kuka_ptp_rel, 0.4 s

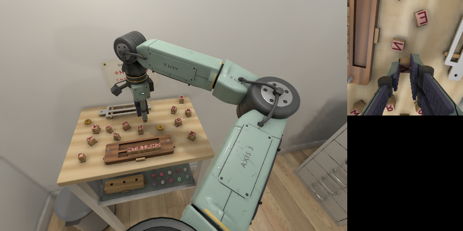R joints 54 105 -77 106 -72 98 -48, 688 13 81, 1 0 -100, 97 22 1, 15. Torso joints 584. Base. Camera 237 -16 479, 72 -14 -68, -19 -98 0

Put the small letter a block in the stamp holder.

PTP_REL {A1 0.53, A2 2.02, A3 2.19, A4 9.73, A5 3.97, A6 -2.00, A7 15.00}
GRIP(11.7)
